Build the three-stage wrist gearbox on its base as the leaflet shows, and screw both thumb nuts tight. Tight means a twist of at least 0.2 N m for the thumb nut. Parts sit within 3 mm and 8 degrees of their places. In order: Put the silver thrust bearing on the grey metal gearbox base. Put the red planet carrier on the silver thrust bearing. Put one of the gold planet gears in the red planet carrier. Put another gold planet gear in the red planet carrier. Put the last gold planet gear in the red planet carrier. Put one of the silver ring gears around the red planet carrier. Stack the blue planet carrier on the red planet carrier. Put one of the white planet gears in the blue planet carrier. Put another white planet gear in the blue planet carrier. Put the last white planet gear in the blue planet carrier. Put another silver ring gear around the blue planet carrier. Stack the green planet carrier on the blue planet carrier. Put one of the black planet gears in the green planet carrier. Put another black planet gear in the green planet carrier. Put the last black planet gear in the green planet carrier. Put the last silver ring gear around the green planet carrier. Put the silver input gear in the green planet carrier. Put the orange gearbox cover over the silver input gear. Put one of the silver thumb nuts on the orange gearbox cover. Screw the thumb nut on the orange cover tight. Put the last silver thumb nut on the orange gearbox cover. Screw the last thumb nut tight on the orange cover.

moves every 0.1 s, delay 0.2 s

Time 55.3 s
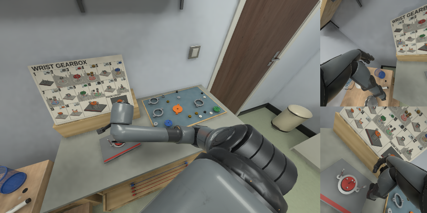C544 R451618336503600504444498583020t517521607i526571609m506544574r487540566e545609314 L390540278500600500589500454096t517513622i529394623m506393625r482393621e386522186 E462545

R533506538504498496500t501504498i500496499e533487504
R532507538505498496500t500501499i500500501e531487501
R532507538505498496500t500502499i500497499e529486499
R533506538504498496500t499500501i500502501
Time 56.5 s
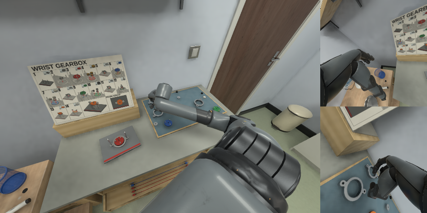C544 R493625386519595523436493577014t517525608i526568609m506544574r487540566e579593314 L390540277500600500589500454096t517513622i529394623m506393625r482393621e386522186 E462545

R531510537504498497500
R529513533505498497500
R523516526505498497500
R514517516504499497500
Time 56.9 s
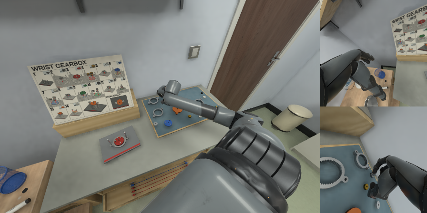C544 R509630405523592531433492574014t517525608i526568609m506544574r487540566e583588315 L390540277500600500589500454096t517513622i529394623m506393625r482393621e386522186 E462545

R506514507503499498500
R502507502502499499500
hold
hold
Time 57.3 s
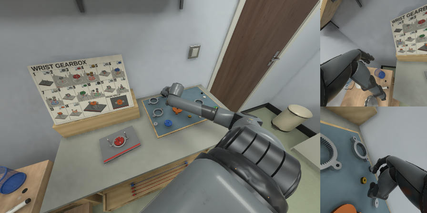C545 R514636412525590536432490572014t517525608i526568609m506544574r487540566e583589314 L390540277500600500589500454096t517513622i529394623m506393625r482393621e386522186 E462545

hold
hold
R501509501
R501518501
R501520501
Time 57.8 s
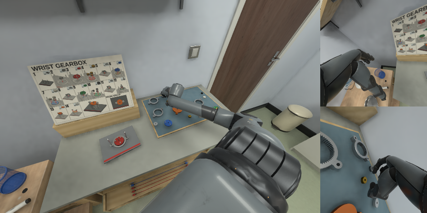C544 R514636412525590537431490572014t517525608i526568609m506544574r487540566e583589314 L390540277500600500589500454096t517513622i529394623m506393625r482393621e386522186 E462545

R500517500
R500510500
R500503499
hold
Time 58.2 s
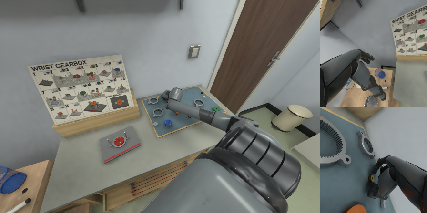C545 R515644412525590536431490572014t517525608i526568609m506544574r487540566e581592313 L390540277500600500589500454096t517513622i529394623m506393625r482393621e386522186 E462545

hold
Rt501503500i500497500
Rt500505500i499495500
hold
Ri500495500
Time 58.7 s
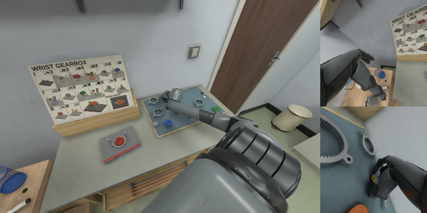C544 R515644412525590537431490572014t517525608i526567609m506544574r487540566e581593313 L390540277500600500589500454096t517513622i529394623m506393625r482393621e386522186 E462545

Ri499495500
Rt500501500i499495500
Rt501499499i500499499
Rt501504497i500496497m500500498r500501498
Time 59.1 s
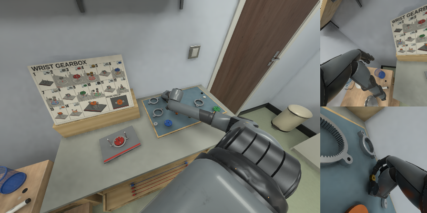C544 R515644412525590537431490572007t517529608i525562609m506544574r487540566e581593313 L390540277500600500589500454096t517513622i529394623m506393625r482393621e386522186 E462545

Rt502508495i500493495m500500497r500500497
Rt501509496
Rt501509497i499491496m500500497r500500497
Rt501507498i499492497m500500497r500500497
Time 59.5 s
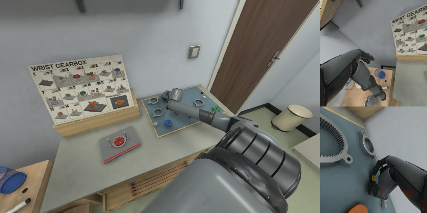C544 R515644412525590537431490572005t517530607i525560608m506544573r487541565e581593313 L390540277500600500589500454096t517513622i529394623m506393625r482393621e386522186 E462545

Rt501504500i500495499m500500497
Rt502503500i500496499m500500497r500500497
Rm500500497
R500499500t501504499m500500497r500501497
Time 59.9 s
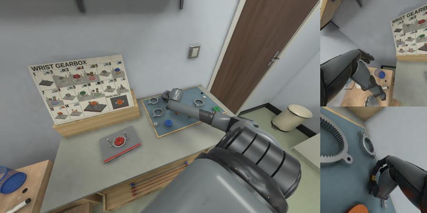C544 R515644412525590537431490572005t516530607i525560609m506544569r487540561e581593313 L390540277500600500589500454096t517513622i529394623m506393625r482393621e386522186 E462545

R500493500500499500500i500496498m500500497
R499485498500497500500
R493480490500494500500m500501498r500501499
R486479482500490500500
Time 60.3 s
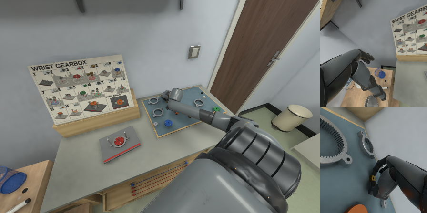C544 R515643412525590537431490572005t517530608i525560609m506544566r487541558e581592313 L390540277500600500589500454096t517513622i529394623m506393625r482393621e386522186 E462545

R479481473499488500500
R474485466499487500500t501505498i500495497r500501499e511486499
R471489463500486500500t501504498i500496497e509489499
R470491462500485500500t501505498i500495497
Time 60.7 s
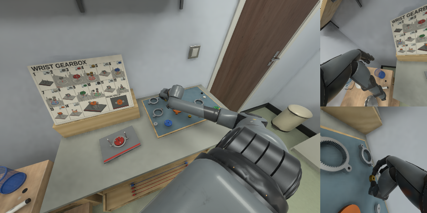C544 R509635405520590540422490562006t517530608i525560609m506545564r487542557e586586313 L390540277500600500589500454096t517513622i529394623m506393625r482393621e386522186 E462545

R470492462499485500500t501506498i499494497
R470492462499485500500t501507497
R470492462499485500500t502508497i500492496
R470492462500484500500t502509496i499491495
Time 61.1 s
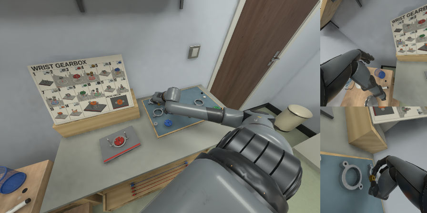C544 R496630388511590543410491543006t517530607i525560608m506545564r486543557e589582312 L390539277500600500589500454096t517513622i529394623m506393625r482393621e386522187 E462545

R471492463500484501500t502509497
R471492463499484501500i499491496
R470492463499484500500i499491495
R470492463500484500500i499491496
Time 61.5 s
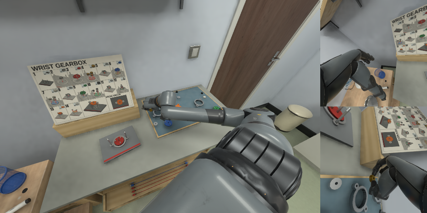C544 R482627371501590545403491521005t516530607i525559609m506545564r486543557e589580314 L390539277500600500589500454096t517513622i529394623m506393625r482393621e386522187 E462545

R471492463500485500500i499491495
R471492463499485500500t502510497i499490495
R470491463499484500500
R470491462499485500500
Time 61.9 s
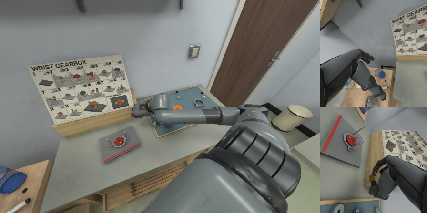C544 R471624357492590544400491500005t516530607i525559609m506545564r486543557e585580318 L390539277500600500589500454096t517513622i529394623m506393625r482393621e386522186 E462545

R471492462499485500500i499490494
R471493463500485501500t503508497i500491495
R472497466500486501500t503509496i499490494
R474502468499487500500t503508497i500491495
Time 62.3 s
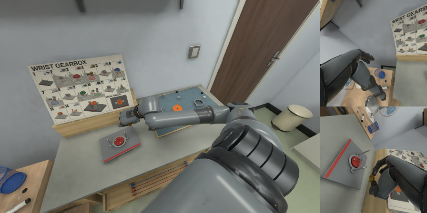C544 R456620338482590540404491475004t516531608i525559609m506545564r486543557e577582324 L390539277500600500589500454096t517513622i529394623m506393625r482393621e386522187 E462545

R481508477499488500500t502509496i499491494
R489514486500489500500t502508497i499492495
R496522493500492501500t502509496i499491494
R499529498i499492496
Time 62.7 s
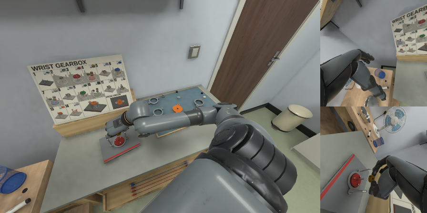C544 R445621324474590535411491456005t516530608i525559609m506545564r486543557e567586327 L390539277500600500589500454096t517513622i529394623m506393625r482393621e386522187 E462545

R501527500499499500500t502505498i499495497m500500499
R501520500t502504498i500496498
R500511500
hold
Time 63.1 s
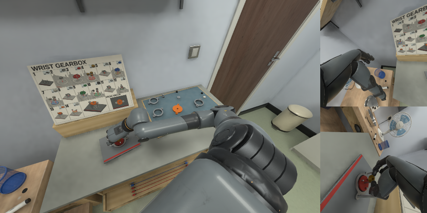C544 R444632322471590533414491450005t516530608i525559609m506545564r486543557e566589325 L390539277500600500589500454096t517513622i529394623m506393625r482393621e386522186 E462545

hold
R501500500
R501499500
R500494500
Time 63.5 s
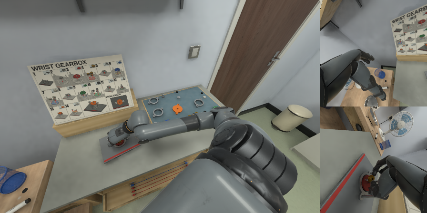C544 R444635322471590533414491449005t517530608i525559609m506545563r486543557e566590325 L390539277500600500589500454096t517513622i529394623m506393625r482393621e386522187 E462545

R499488500
R500486500
R500487500
R500493500
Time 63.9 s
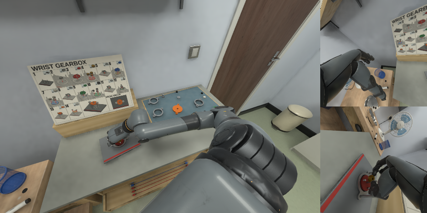C544 R444632322471590533414491450005t517530608i525559609m506545563r486543557e566589325 L390539277500600500589500454096t517513622i529394623m506393625r482393621e386522186 E462545

hold
hold
R500499500
hold
R500501500
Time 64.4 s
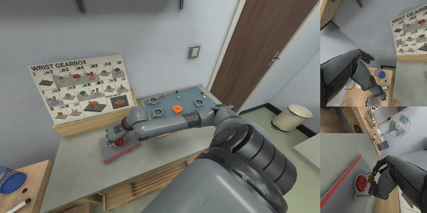C544 R444629322471590533414491450005t517530608i525559609m506545563r486543557e566588326 L390539277500600500589500454096t517513622i529394623m506393625r482393621e386522186 E462545

R500504500
R500505500
R500505500
R500505500
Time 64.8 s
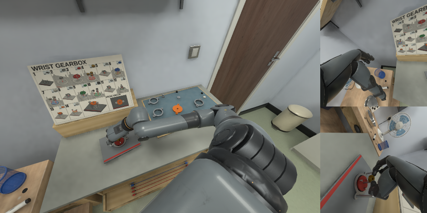C544 R444630323471590533414491450005t517530608i525559609m506545563r486543557e566588326 L390539277500600500589500454096t517513622i529394623m506393625r482393621e386522187 E462545

R500506500
R500506500
R500505500
R500505500
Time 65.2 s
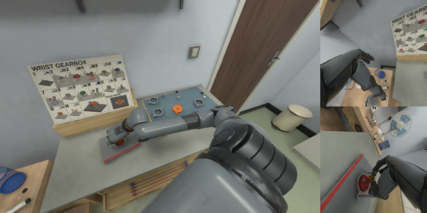C544 R444633323471590533414491450005t517530608i525559609m506545563r486543557e566589325 L390539277500600500589500454096t517513622i529394623m506393625r482393621e386522187 E462545

R500505500
R501505501
R501505501
R500505500
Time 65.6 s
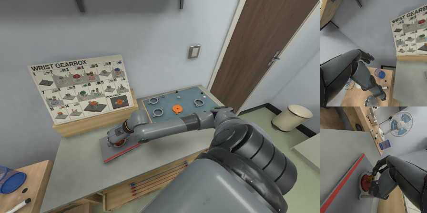C544 R444635323471590533414491450005t517530608i525559609m506545563r486543557e566590325 L390539277500600500589500454096t517513622i529394623m506393625r482393621e386522187 E462545

R500505500
R500505500
R500504500
R500502500
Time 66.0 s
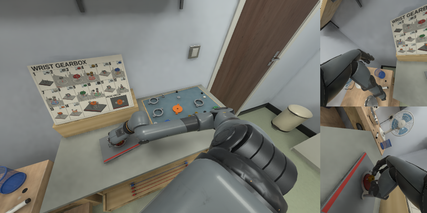C544 R444637323471590533414491450005t517530608i525559609m506545563r486543557e566591324 L390539277500600500589500454096t517513622i529394623m506393625r482393621e386522187 E462545

R500502500
R500503499
R500503499
R500503500
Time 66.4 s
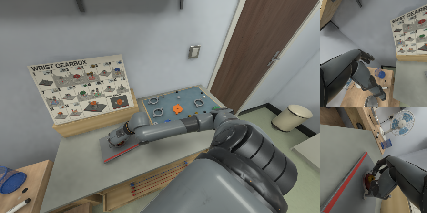C544 R444638323471590533414491450005t517530608i525559609m506545563r486543557e566591324 L390539277500600500589500454096t517513622i529394623m506393625r482393621e386522187 E462545

R500503500
hold
Rt501505498m500500501
R500500500t501507497i499494497
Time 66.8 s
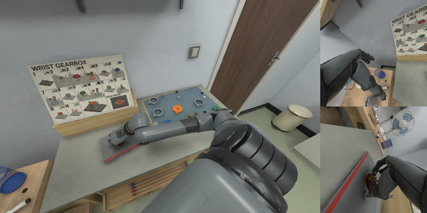C544 R444640323471590533414491449005t517530608i525559609m506545563r486543557e566592324 L390539278500600500589500454096t517513622i529394623m506393625r482393621e386522187 E462545

hold
hold
Rt502507498
hold
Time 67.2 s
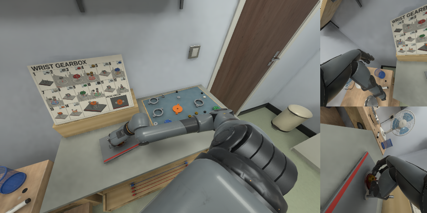C544 R444640323471590533414491450005t516530608i525559609m506545564r486543557e566592323 L390539277500600500589500454096t517513622i529394623m506393625r482393621e386522186 E462545

hold
Rt502505498i500496498m500500499
R500500501t501503499i500498499
Rt500501500i500499500m500500501
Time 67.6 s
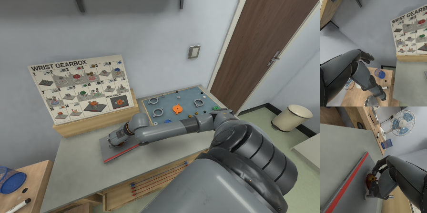C544 R444639323471590533414491450005t516530608i525559609m506545564r486543557e566592324 L390539277500600500589500454096t517513622i529394623m506393625r482393621e386522187 E462545

Rt500499500i500501500m500500501
Rt500498500i500502500
Rt500497500i500503500
Rt500496500i500503500
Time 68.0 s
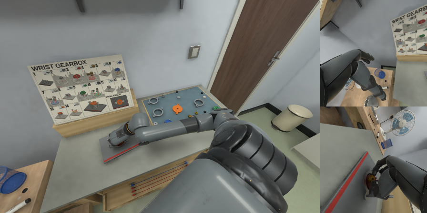C544 R444639323471590533414491450005t516530608i525559609m506545564r486543557e566592324 L390539277500600500589500454096t517513622i529394623m506393625r482393621e386522187 E462545

Rt500496500i500506500m500499503r500499503
Rt501498500m500499507r500498506
Rt501499500m500499507r500497507
Rm500500506r500499506
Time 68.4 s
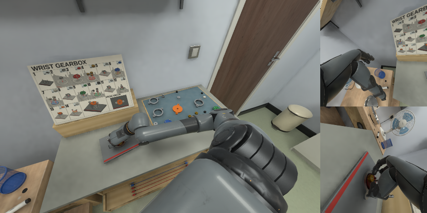C544 R444640323471590533414491450012t516526608i526564609m506544566r487542558e566592324 L390539277500600500589500454096t517513622i529394623m506393625r482393621e386522187 E462545

R500495500m500500504r500500504
R500484499m500500503r500500503
R500473500t500501500
R500466500
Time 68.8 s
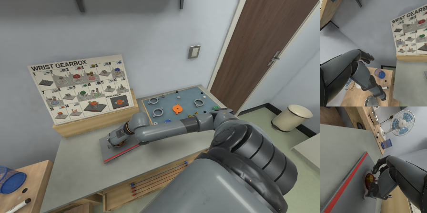C544 R444638323471590533414491450013t517525608i526566609m506543573r487541565e566592324 L390539277500600500589500454096t517513622i529394623m506393625r482393621e386522186 E462545

R501467501500502500500
R501475502499505499500
R504483506498508499500
R508488512498511499500
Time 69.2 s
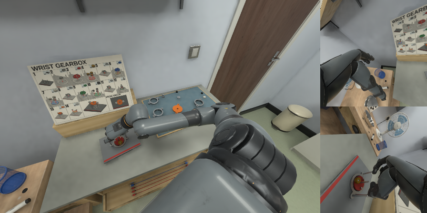C544 R444624323472590533413491452012t517526608i526566609m506543574r487540566e566587327 L390539277500600500589500454096t517513622i529394623m506393625r482393621e386522187 E462545

R513492518498512499500m500500501
R517496523498512499500
R520499526498513499500
R521502527497513498500
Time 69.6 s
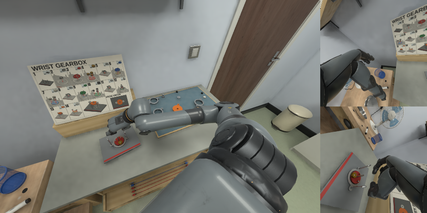C544 R448619329479592534406491467012t517526608i526566609m506543575r487540566e568585327 L390539277500600500589500454096t517513622i529394623m506393625r482393621e386522187 E462545

R521504528497513498500
R521504528498514499500
R521504528498514499500
R521504528497514499500
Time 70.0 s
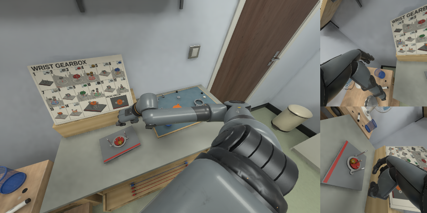C544 R458620341488593533401492486012t517527608i526566609m506543575r487540566e575582325 L390539277500600500589500454096t517513622i529394623m506393625r482393621e386522186 E462545

R522505527497514500500
R523505526497515500500
R524505525497515500500
R525504524497515500500
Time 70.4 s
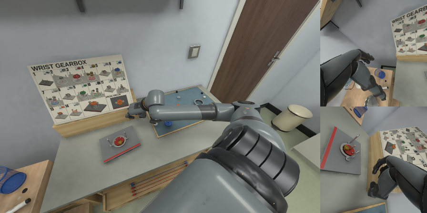C544 R467622354495595531401492508012t517527608i526566609m506543575r487540566e581579322 L390539277500600500589500454096t517513622i529394623m506393625r482393621e386522186 E462545

R527504522497515500500
R528505520497515500500
R529505518498515500500
R531505516498515501500
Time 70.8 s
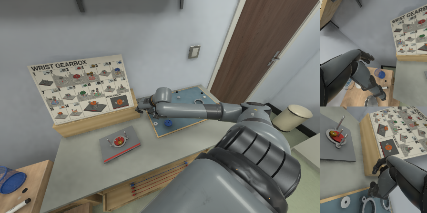C544 R477624363500596527404493528012t517527608i526566609m506543575r487540566e587578318 L390539277500600500589500454096t517513622i529394623m506393625r482393621e386522186 E462545

R532505514497515501500
R533504512497516501500
R533504510497516501500
R534505508497515501500
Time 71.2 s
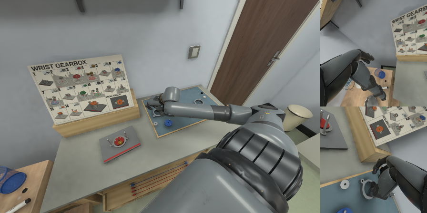C544 R493626371505598521415493552012t517527608i526566609m506543575r487540566e593576312 L390539277500600500589500454096t517513622i529394623m506393625r482393621e386522186 E462545

R535505506498515501500
R535505504498515501500
R535504502498515502500
R534504501498514502500
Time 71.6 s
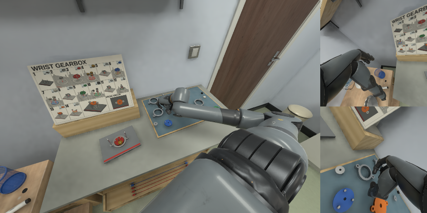C544 R508629374507599515430494571012t517527608i526566609m506543575r487540566e599576304 L390539277500600500589500454096t517513622i529394623m506393625r482393621e386522186 E462545

R535505500498514502500
R535505499498514502500
R535505499498514502500
R535504500498514502500
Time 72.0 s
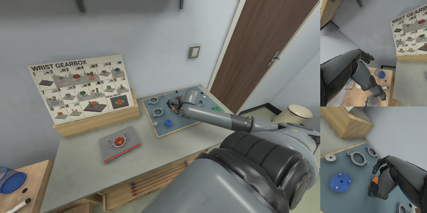C544 R523631374505599511447494585012t517527608i526566609m506543575r487540566e604578293 L390539277500600500589500454096t517513622i529394623m506393625r482393621e386522186 E462545

R535505500498513501500
R534506499499513502500e505500479
R531507499499513502500e503502481
R526507499499512502500
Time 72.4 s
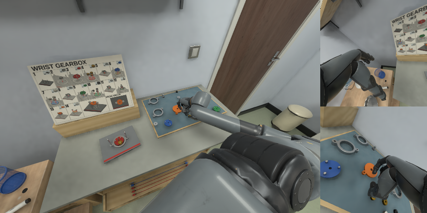C544 R538633374504600507466495594012t517527608i526566609m506543575r487540566e607579283 L390539277500600500589500454096t517513622i529394623m506393625r482393621e386522187 E462545

R520507500499511502500
R513508500499511502500
R507507500500509501500
R503503500500505500500
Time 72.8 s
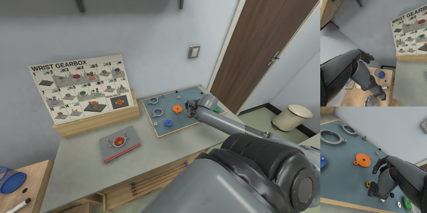C544 R549636374501600505483496599012t517527608i526566609m506543575r487540566e608581275 L390539278500600500589500454096t517513622i529394623m506393625r482393621e386522187 E462545

hold
hold
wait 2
R500510499t500498500i500502500
R500518498
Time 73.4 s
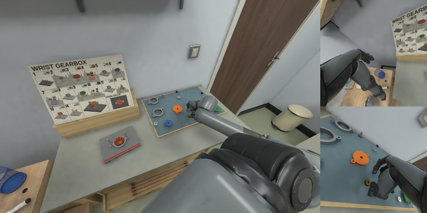C544 R550637374501600504490496599012t517527608i526566609m506543575r487540566e606584274 L390539277500600500589500454096t517513622i529394623m506393625r482393621e386522186 E462545

R500519499
R500516500
R500510500
hold
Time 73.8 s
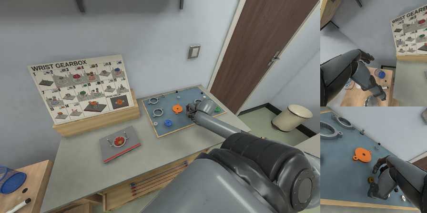C544 R550643373501600504490496599014t517525608i526568609m506543575r487540566e605586273 L390539277500600500589500454096t517513622i529394623m506393625r482393621e386522186 E462545

hold
hold
Rt500505500i499495500
hold
hold
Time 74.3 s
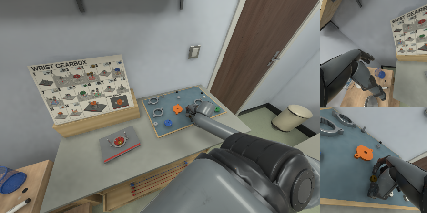C544 R550646373501600504490496599014t517525608i526568609m506543575r487540566e605588273 L390539277500600500589500454096t517513622i529394623m506393625r482393621e386522187 E462545

Ri499495500
Ri499495500
Rt500501500i499495500
Rt500499499i500499499
